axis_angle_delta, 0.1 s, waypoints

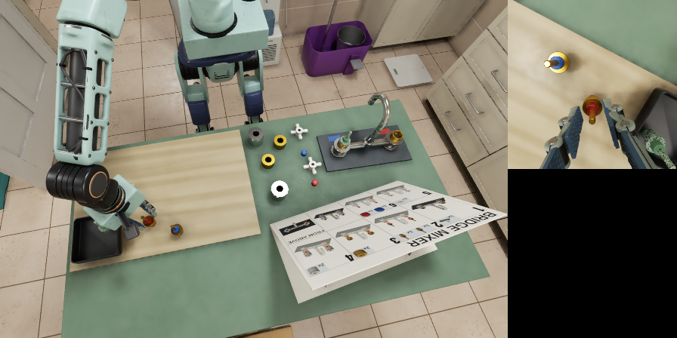R 595 -282 949, 0 0 -100, 66 -75 0, 33. Base. Camera 804 -32 1639, -39 8 -92, 20 98 1

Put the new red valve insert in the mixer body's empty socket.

position: 0.0 0.0 -0.6; rotation: -0.14 -0.55 0.82 0.9
base: 0.0 0.0 0.0
